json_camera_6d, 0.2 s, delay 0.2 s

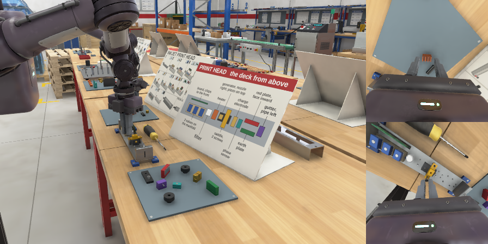R -189 29 990, 0 94 34, 86 17 -48, 8. L -230 -73 1337, 0 94 34, 59 -27 76, 38. Base. Camera 1329, 0 -94 -34
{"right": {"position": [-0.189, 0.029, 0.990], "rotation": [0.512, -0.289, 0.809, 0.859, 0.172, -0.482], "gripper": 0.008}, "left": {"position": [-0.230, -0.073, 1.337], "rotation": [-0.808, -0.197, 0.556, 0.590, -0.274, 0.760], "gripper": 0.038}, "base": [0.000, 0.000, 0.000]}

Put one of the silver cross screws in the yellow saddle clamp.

{"right": {"position": [-0.189, 0.030, 0.989], "rotation": [0.512, -0.289, 0.809, 0.859, 0.172, -0.482], "gripper": 0.000}, "left": {"position": [-0.230, -0.073, 1.337], "rotation": [-0.808, -0.197, 0.555, 0.589, -0.274, 0.760], "gripper": 0.038}, "base": [0.000, 0.000, 0.000]}
